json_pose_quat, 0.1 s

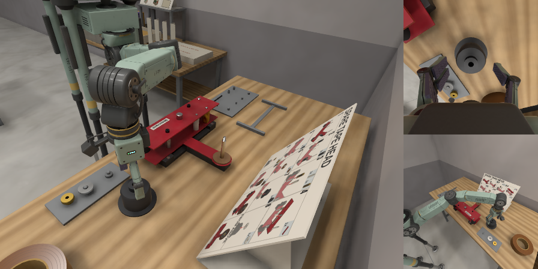R 803 -290 86, 0 0 -100, 96 -26 0, 94. Base. Camera 1178 -444 522, -56 56 -61, 68 73 5
{"arm": {"position": [0.803, -0.290, 0.086], "rotation": [0.001, -0.795, -0.607, 0.000], "gripper": 0.094}, "base": [0.000, 0.000, 0.000]}

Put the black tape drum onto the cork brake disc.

{"arm": {"position": [0.803, -0.290, 0.084], "rotation": [0.000, -0.795, -0.607, 0.001]}}
